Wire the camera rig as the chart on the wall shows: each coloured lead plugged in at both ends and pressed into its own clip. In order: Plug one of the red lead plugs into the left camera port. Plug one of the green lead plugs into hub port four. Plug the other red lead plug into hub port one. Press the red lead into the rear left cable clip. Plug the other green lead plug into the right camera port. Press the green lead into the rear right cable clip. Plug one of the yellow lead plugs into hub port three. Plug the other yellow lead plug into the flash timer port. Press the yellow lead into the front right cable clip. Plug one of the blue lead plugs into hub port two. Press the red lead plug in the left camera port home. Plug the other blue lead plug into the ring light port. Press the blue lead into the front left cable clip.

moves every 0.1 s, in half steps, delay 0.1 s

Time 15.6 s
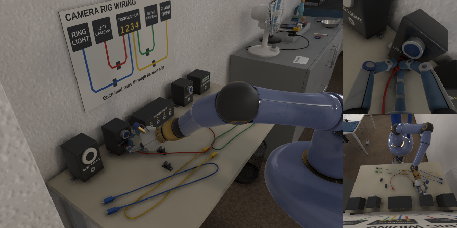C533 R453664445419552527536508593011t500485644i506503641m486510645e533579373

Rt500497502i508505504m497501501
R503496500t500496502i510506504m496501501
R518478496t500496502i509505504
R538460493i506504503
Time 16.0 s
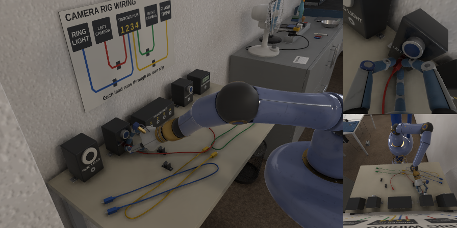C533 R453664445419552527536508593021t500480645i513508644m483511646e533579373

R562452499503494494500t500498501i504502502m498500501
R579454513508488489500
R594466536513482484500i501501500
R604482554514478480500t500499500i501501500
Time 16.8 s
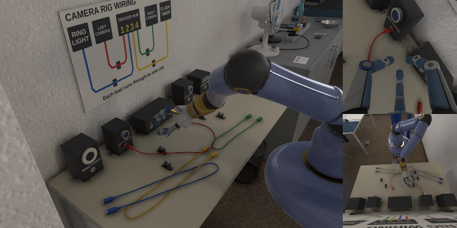C533 R487653457424563519515488598031t500476646i520512647m480511647e538564381

R607508565521474481500
R605512564520476483500e488528569
R594514558517480486500e489534568
R581518551515484490500e492534565
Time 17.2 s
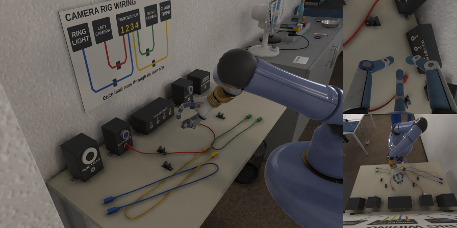C533 R509655470430570517494471596031t500476646i520512647m480511647e536568394

R563524539508490494500e496530558
R546524528503496497500e498526545
R523514514501498499500
R509506506
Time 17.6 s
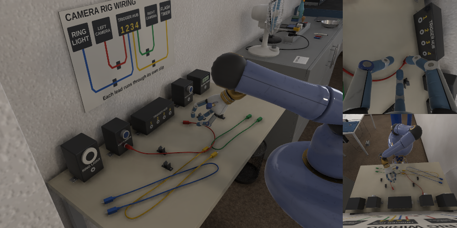C533 R523659479432572516485465593031t500476646i520512647m480511647e535575406

hold
hold
hold
R500516500t500505500i495497500m505497500
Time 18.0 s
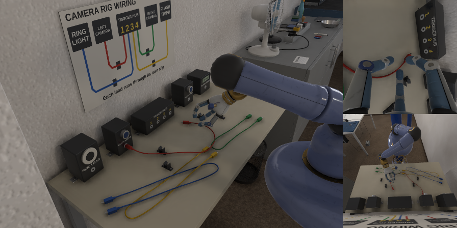C533 R524660480432572516485465592031t500476646i520512647m480511647e535575407

R500532500t500510500i491494500m510494500
R500538500t500511500i490494500m510494500
R500534500t500503499i495497498m505497498
R500526500t500511495i485492492m515492491
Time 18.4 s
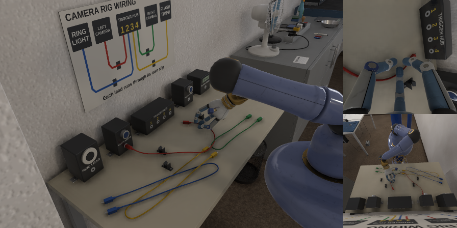C533 R524666480432572516485465592012t500486646i512507647m488507647e534579409

R504518501t500503500i498499500m502499500
R516510501t500507498i492495496m509495496
R528502505t500511494i485491490m516491490
R538502507t500515491i478488484m522487484e503512520
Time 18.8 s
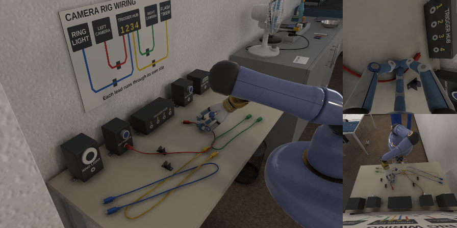C533 R526669480432572516485465592000t500492644i507504644m494504644e534581411

R543502508t500511493i483491488m517490488
R544500507t500509495i486493491m514492491
R544500507t500496502i502502502m498501502
R544502507t500501500i497499499m504498498
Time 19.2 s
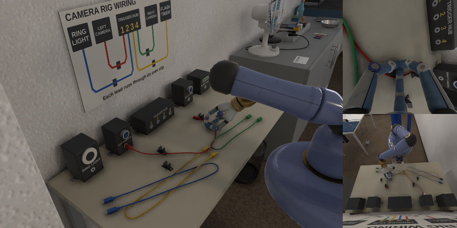C533 R535669481432572516485465592000t500493644i506503644m495503644e535583416

R544502507t500505498i491496495m509495494
R543502508t500497503i502502502m496502502
R543502508t500496503m495503502
R543502508t500495503e510516530
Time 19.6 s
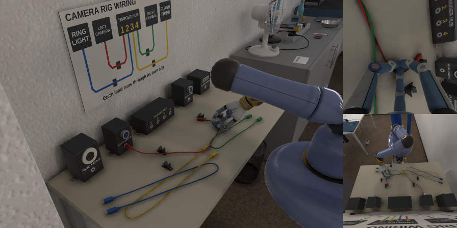C533 R544669483432572516485465592000t500492645i507504646m493504646e537584423

R544502509t500495503
R543504508t500494503m497501501
R535502507
R517490503t500493503m497500502
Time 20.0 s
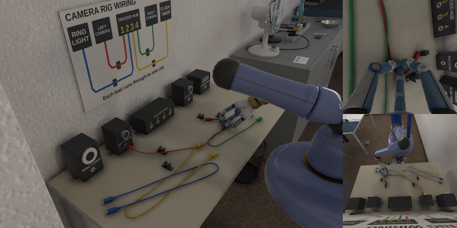C533 R552669484432571516485465592004t500492646i509505647m491506646e540587429

R497476500
R490458499t500497501m499500501e494472477
R494450500t500502499m502499499e497472480
R497466500t500503498
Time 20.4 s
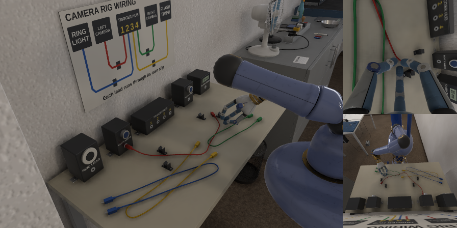C533 R553663485432572516485465592010t500485648i509505647m488506648e540583428

Rt500503499
Rt500502499
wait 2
Rt500495500i505503500m496503500
Rt500489500i510505500m491506500
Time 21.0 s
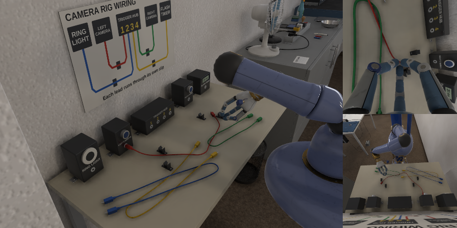C533 R552660485432572516485465592006t500489647i509505647m490505647e540581427

Rt500488500i511506500m490506500
hold
hold
hold
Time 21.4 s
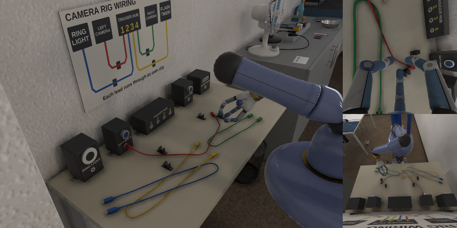C533 R552660485432572516485465592029t500477647i519511647m481511647e540581427

R506494503500514497500
R516482507497540492500
R521476507494560489500e481462425
R520478508494568489500e479466410
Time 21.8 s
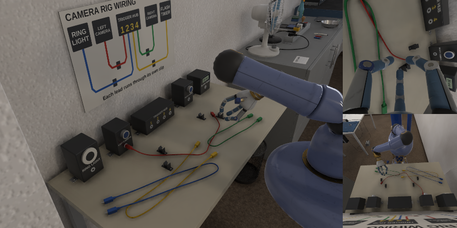C533 R555658486439575527501467594031t500476647i521512647m480512647e539578423

R518482510494570489500e485472407
R521486510494570492500e488474407
R521488510494570494500e492480414
R518490510496572496500
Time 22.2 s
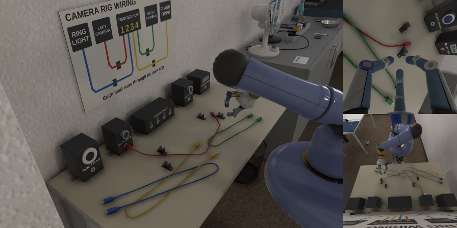C533 R560655489463580548544470585031t500476647i521512647m480512647e536572405

R517494511496572496500
R517498511497572497500
R520502511500570497500
R520504511503570497500
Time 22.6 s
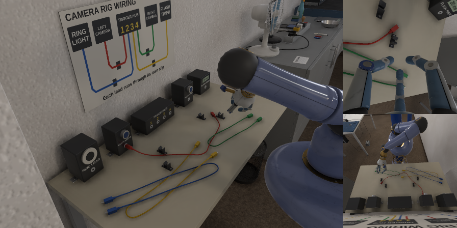C533 R564654491491582557579472554031t500476647i521512647m480512647e537567392

R520504511506568497500e526456505
R513504513507560499500e513478510
R509504514508552497500e474546486
R513508515508556494500e439632465
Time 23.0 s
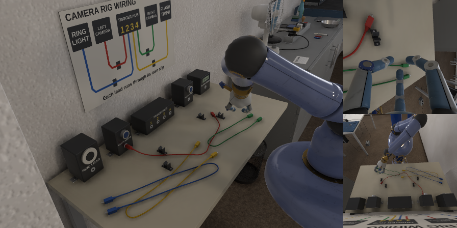C533 R569655494518580557595470512031t500476647i521512647m480512647e540560392

R520512514508564494500e435678467
R523516514510570493500
R524520515511570491500
R527526518508554491500
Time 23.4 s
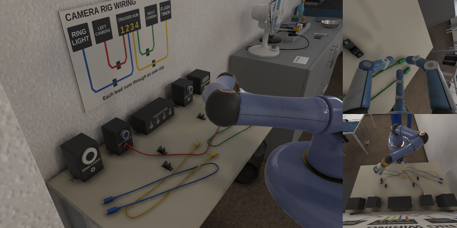C533 R573658496546575547588466467031t500476647i521512647m480512647e529590387

R530530518506532494500
R521522512503516497500
hold
hold
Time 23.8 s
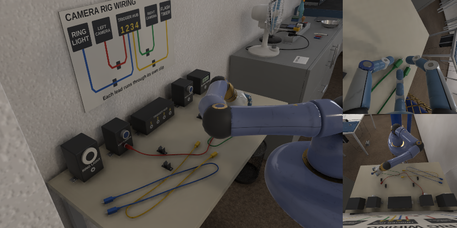C533 R578663499559571538577464448031t500476647i521512647m480512647e528606395

hold
hold
R511506497500502500500
R520514494500504500500
R520520494500504503500
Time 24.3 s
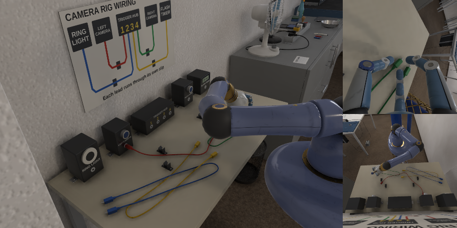C533 R580663499559571537577464447031t500476647i521512647m480512647e528606395

R516522496500504503500
R511520497
R504518499
R500510500
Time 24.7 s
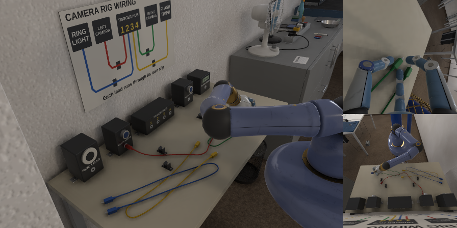C533 R583668498559572536576465445031t500477646i521512647m480512647e529608396

hold
R501506499499500499500
R501506499t500497502m498499500
Rt500499502i497498500m501498500
R501510499t500502501i495497500m503497500
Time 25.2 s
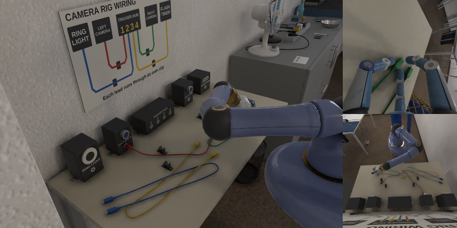C533 R582668498559572537576465445029t500479645i521512647m481512646e529608396

R501514499t500503501
R503514500t500502501i495497499m503497500
Rt500501502i495497500m502497501
Rt500500502m501497501
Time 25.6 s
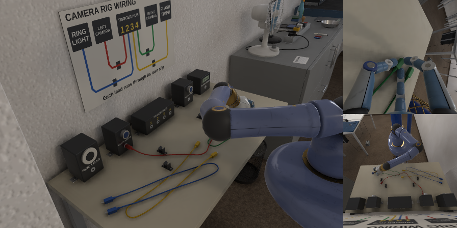C533 R582669498559572537576465445017t500486644i516509647m486511646e529609396

Rt500498501i496498498m501496499
Rt500503498i490494493m508492494
R504508499t500508495i485492490m514488490
R504500499
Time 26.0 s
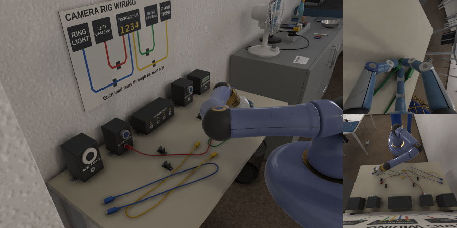C533 R582669498559572537576465445010t500488644i510506645m488510646e529609396

R503492500t500509495i488493492m514489490
R501480501t500510495m514489490
R500470500i492495495
R499466499t500506497i503502503m507491495e499488493
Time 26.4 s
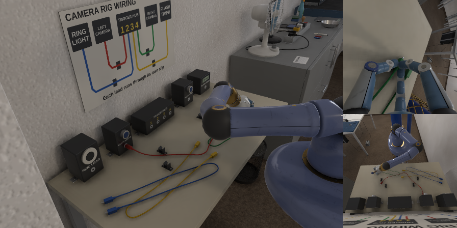C533 R583667498559572536576465445003t500488644i503501640m490509644e529607396

R500470500t500507497i499500501m504490497
R501480501t500502500i503503503m501495499
hold
Rt500501500i503502502
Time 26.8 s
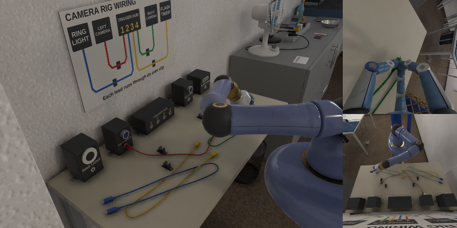C533 R583661498559572536576465446001t500489644i503501641m491508644e528605396

Rt500503499m503495498
Rt500502499m502496498
Rt500502500i501501502m502496499
R500502500t500501500i502501502m502497499
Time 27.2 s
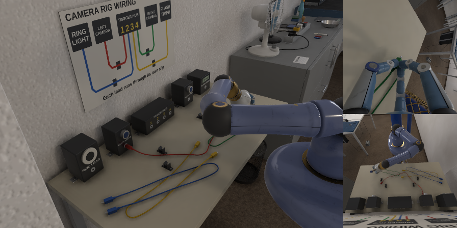C533 R583661498559572536576465446004t500489645i505503642m490508645e528605396

R500510500
R500520500
R499522499t500501500m502498499
R499518499
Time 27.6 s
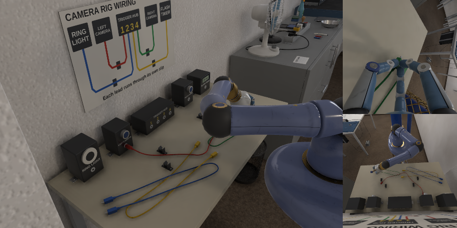C533 R583663498559572536576465445005t500488645i507504644m490508645e528606396

R500510500
hold
hold
Rt500500501i502501501m501499499
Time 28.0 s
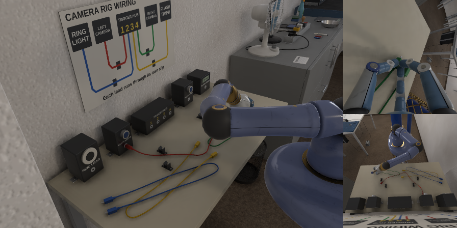C533 R583666498559572536576465445006t500488645i507504644m490508646e528607396

Rm501499500
Rt500500499i501500500m500499500
Rt500500499i499500499m499500500
Rt500499499i500500499
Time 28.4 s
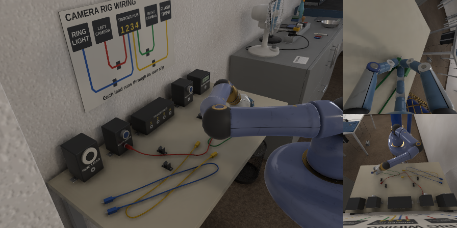C533 R583666498559572536576465446007t500488646i508505645m490508646e528607396

Rt500498500i501501500m498501500
Rt500494500i507504501m494503500
Rt500490501i511506502m491504501
Ri510506502
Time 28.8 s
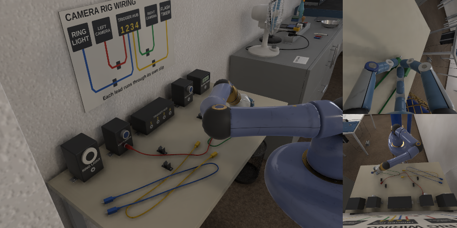C533 R583666498559572536576465446011t500486645i509505644m488509646e528607396

Ri507504502
Ri504502501
Rt500499500
R500498500
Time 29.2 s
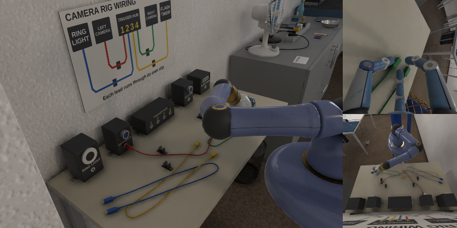C533 R583666498559572536576465446030t500477646i519511646m480512647e528607396

R500496500
R500492500
R500492500
R500494500
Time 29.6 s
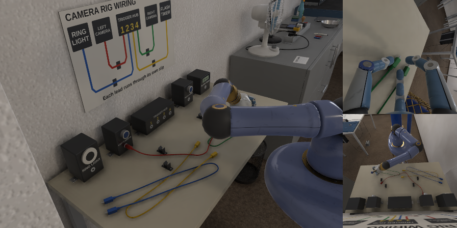C533 R583665498559572536576465446031t500477646i520511647m480512647e528607396

hold
hold
hold
R501510501500490500500
R503518500500482500500
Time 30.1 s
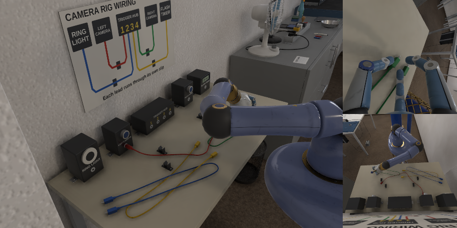C533 R583664498559572536576465446031t500477646i520511647m480512647e528606396

R503520500500486500500
R501516499
R500510500500498500500
Rt500498501
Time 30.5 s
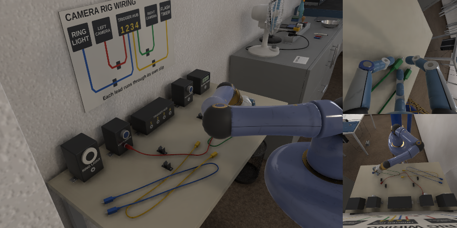C533 R583668498556572541580465452030t500478646i520511647m480512647e528606394

R501506499500500500500t500497502m499499500
hold
R501506499t500499502i498499500m501497500
R501510499t500502501i496498500m503497500
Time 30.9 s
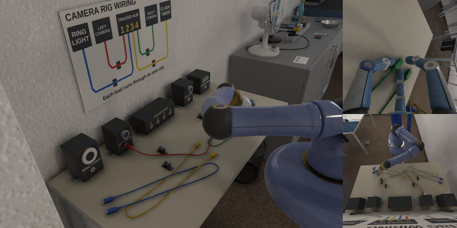C533 R583668498556571542581465452029t500479645i520511647m481512646e528606394

R501514499t500503501
Rt500502501i496498500m503497501
Rt500501502i496497500m502497501
Rt500500502i496498500m501497501
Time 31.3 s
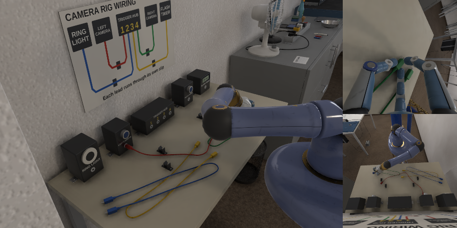C533 R582669498556571542581465452018t500486645i516509647m486511646e528606394

Rt500499501i496498498m501496499
Rt500504498i490494494m509492494
Rt500509494i484491489m515488489
R504500499t500508496i488493492m513489491
